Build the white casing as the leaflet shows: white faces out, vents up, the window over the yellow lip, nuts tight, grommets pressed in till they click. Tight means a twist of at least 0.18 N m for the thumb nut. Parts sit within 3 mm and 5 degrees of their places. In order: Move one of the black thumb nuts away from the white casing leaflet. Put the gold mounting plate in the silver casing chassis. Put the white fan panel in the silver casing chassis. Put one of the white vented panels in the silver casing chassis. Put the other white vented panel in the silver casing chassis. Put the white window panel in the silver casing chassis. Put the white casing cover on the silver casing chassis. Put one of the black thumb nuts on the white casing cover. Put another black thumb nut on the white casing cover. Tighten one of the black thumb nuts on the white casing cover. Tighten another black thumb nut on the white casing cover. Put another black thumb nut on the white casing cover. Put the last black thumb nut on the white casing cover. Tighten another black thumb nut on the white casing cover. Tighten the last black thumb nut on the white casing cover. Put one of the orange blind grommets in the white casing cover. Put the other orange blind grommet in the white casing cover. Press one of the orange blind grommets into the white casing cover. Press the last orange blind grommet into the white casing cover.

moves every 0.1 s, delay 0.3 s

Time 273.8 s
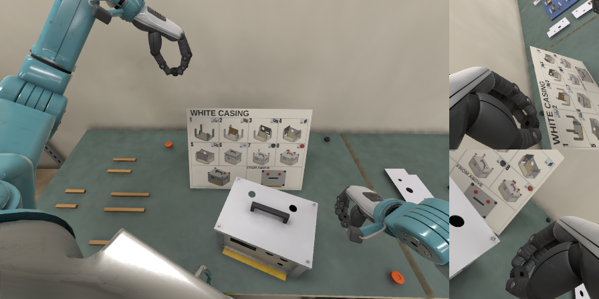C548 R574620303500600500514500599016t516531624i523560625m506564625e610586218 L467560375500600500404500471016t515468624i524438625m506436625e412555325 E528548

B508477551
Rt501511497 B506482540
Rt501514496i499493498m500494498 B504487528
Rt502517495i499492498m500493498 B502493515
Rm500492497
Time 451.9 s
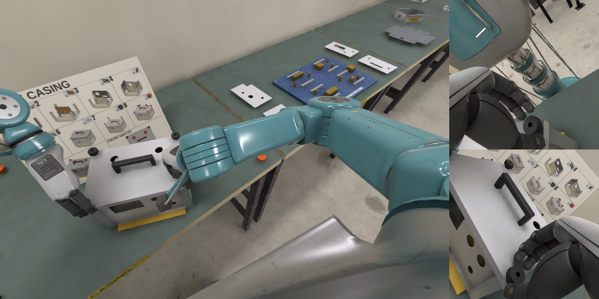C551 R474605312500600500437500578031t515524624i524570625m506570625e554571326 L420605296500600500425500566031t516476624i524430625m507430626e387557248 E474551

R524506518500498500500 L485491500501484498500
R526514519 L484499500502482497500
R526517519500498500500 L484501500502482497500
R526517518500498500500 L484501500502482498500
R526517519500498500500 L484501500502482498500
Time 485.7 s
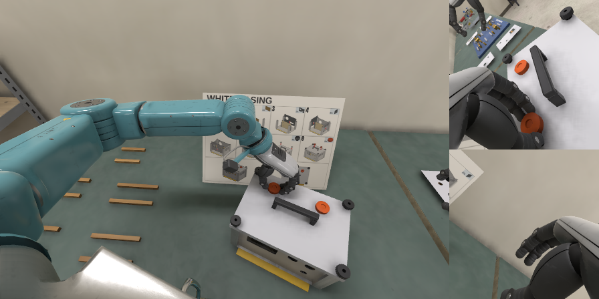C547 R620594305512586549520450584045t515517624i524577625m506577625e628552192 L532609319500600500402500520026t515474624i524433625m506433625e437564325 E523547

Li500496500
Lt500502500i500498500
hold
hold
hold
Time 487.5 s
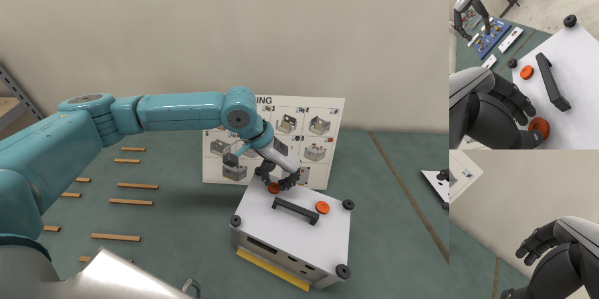C547 R620594305512586549520450584045t515517624i524577625m506577625e628552192 L532605318500600500402500520015t515470624i523438625m506440625e437561326 E523547

L500507500t500496500i500505500m500505500
L500508500t500496500i500505500
L500508500t500496500i500504500
L499512500t499496500
L498514500t499494500
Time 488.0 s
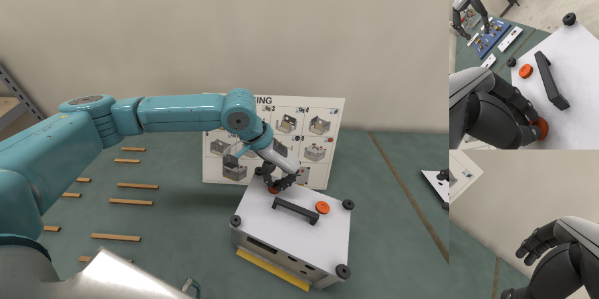C547 R620594305512586549520450584045t515517624i524577625m506577625e628552192 L532606318500600500402500520002t516464624i524445626m506448626e437562326 E523547

L498515501t500492497i499504498m500503498
hold
Lm500503499
hold
hold
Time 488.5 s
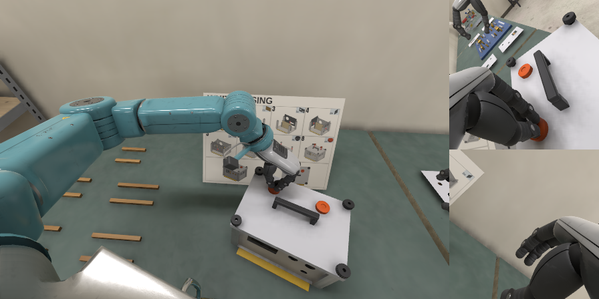C547 R620594306512586549520449584045t515517624i524577625m506577625e629552192 L532607319501600500402501519000t515461625i523450625m506451625e438563326 E523547

L499508500
L499502500i500501500m499500500
L500498500t500499500i501495502m500494501
L500494500t500510500i503484502m501484501
R500500500 L500494500t500518501i501479501m501476502
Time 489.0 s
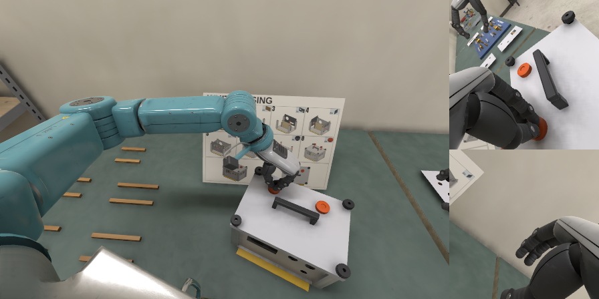C547 R620594306512586549520450584045t515517624i524577625m506577625e629552192 L532607319500600500402500520000t515461624i523452624m506452624e437563326 E523547

Li500481499m500481500
Li499489499
Lt500504500
hold
hold
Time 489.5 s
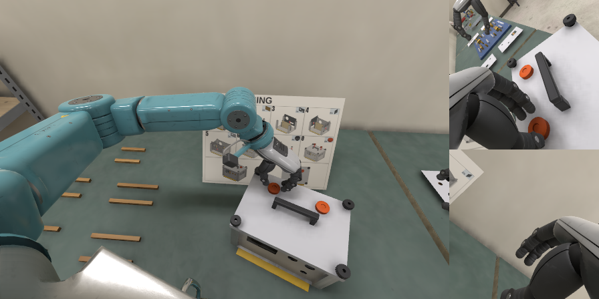C547 R620594306512586549520450584045t515517624i524577625m506577625e628552192 L532605318500600500402500520032t515477625i524430625m507429626e437562326 E523547

R500500500 L500500500
hold
L500504500
L500509500
L500511500
L501510500
L500506500
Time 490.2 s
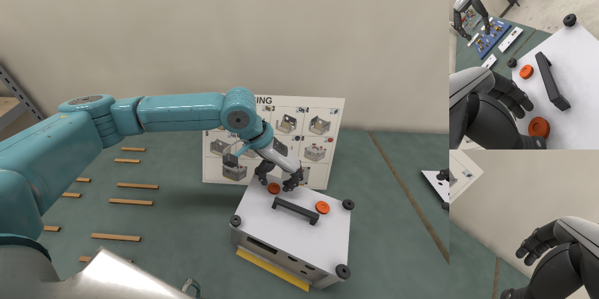C547 R620594306512586549520450584045t515517624i524577625m506577625e628552192 L532605319500600500402500520036t515479625i524427625m506427625e437562326 E523547

hold
L500501500
hold
hold
hold
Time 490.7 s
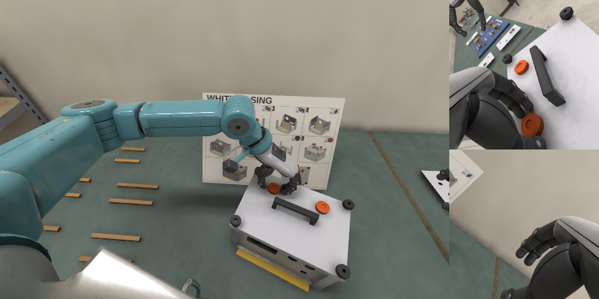C547 R620594306512586549520450584045t515517624i524577625m506577625e628552192 L532609319500600500402500520037t515479625i524427625m506427625e437564325 E523547

Lt500494500i500505500m500505500
hold
Li500505500
Lt500491498i499504499m500503499
Lt502476492i498511497m499510496
Lt501482495i499508498m500508497
hold
Lm500507498
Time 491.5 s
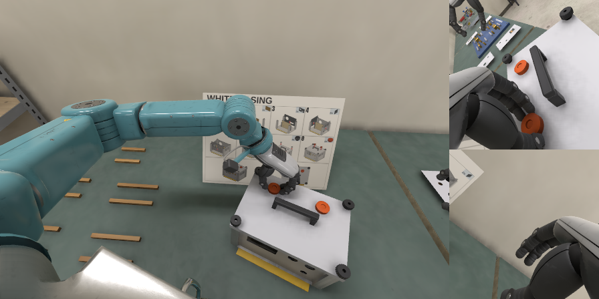C547 R620594306512586549520450584045t515517624i524577625m506577625e628552192 L532609319500600500402500520025t515473624i524433625m506432625e437564325 E523547

Lt501485496
Lt501486496i499506498m499506498
Lt501488497i499505499m500505499
L500499500t501489498i499504499m500504499
L500497500t501490498
Lt501491498
L501497500t501492498i500503499m500503499
Lt501494498i500502499m500502499
Lt500495499i500501500
Lt500496499
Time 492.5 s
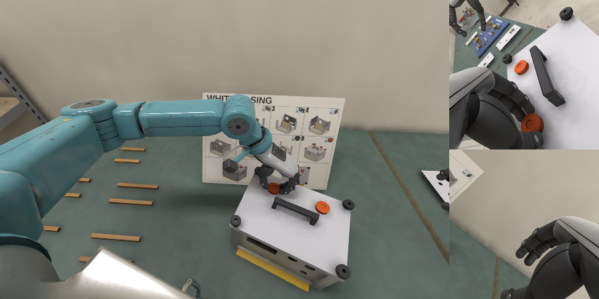C547 R620594306512586549520450584045t515517624i524577625m506577625e628552192 L532609318500600500402500520024t515473624i523434625m506433625e437564325 E523547

Lt500499500m500500501
L500501500t500501501m500499501
Lt500502500i500499499m500498500
Lt500502500i500497500m500497500
Lt500503500i500496500m500497500
Lt500503500i500496500m500496500
Lt500503500i500498500
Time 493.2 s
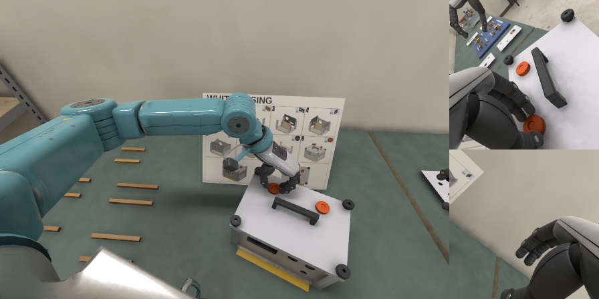C547 R620594306512586549520450584045t515517624i524577625m506577625e628552192 L532608319500600500402500520024t515473624i524434625m506433625e437564325 E523547

Lt500503500i500499500
Li500499500
hold
Li500499500
hold
Li500499501
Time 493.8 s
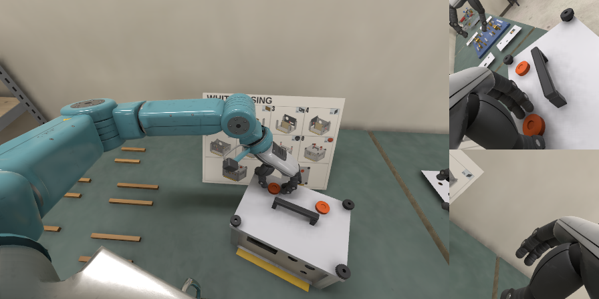C547 R620594306512586549520450584045t515517624i524577625m506577625e628552192 L532608319500600500402500520034t515478624i524429625m506428625e437564325 E523547

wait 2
L500488500t500506500i500495500m500495500
L499475500e499485505
L493464500500500498500
L485461500499500496500
L471466501498500492500
L459474502497500489500
L452481502497500488500
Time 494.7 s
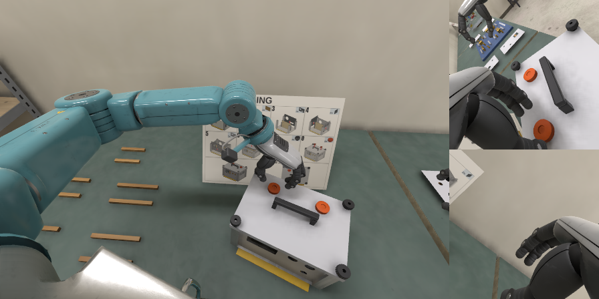C547 R620594306512586549520450584045t515517624i524577625m506577625e628552192 L531599319501600500402501520045t515483624i524423626m506424625e436559327 E523547

L452483502497500487500
L455485502497500488500
L459487502497500489500
L468490502498501491500
L478493502499501494500
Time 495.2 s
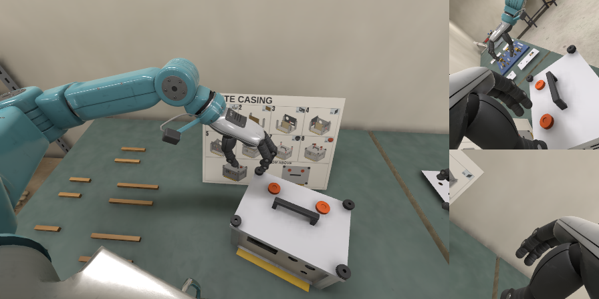C547 R620594306512586549520450584045t515517624i524577625m506577625e629552192 L511585319520598497404521519046t515484624i524423626m506423625e409555319 E523547

L490497501
L497500500499500500500
hold
hold
hold
